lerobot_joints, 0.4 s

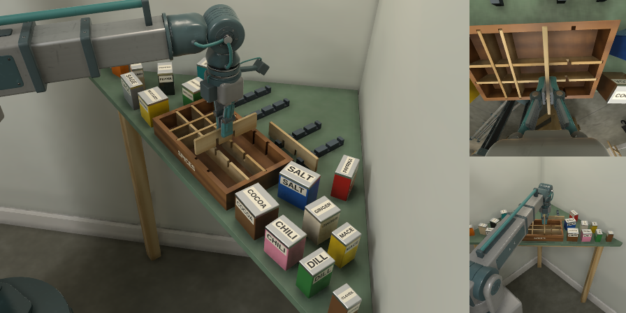R joints -21 92 74 108 0 -92 -23, 650 229 99, 0 0 -100, 70 -71 0, 5. Torso joints 630. Camera 782 -543 711, -11 74 -66, 99 14 0
{"j1.pos": -21.0, "j2.pos": 92.4, "j3.pos": 74.0, "j4.pos": 108.4, "j5.pos": -0.2, "j6.pos": -92.3, "j7.pos": -23.4, "grip.pos": 5, "t1.pos": 630.0}

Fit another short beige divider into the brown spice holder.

{"j1.pos": -21.1, "j2.pos": 91.8, "j3.pos": 74.4, "j4.pos": 108.7, "j5.pos": -0.2, "j6.pos": -91.8, "j7.pos": -23.4, "grip.pos": 0, "t1.pos": 630.0}
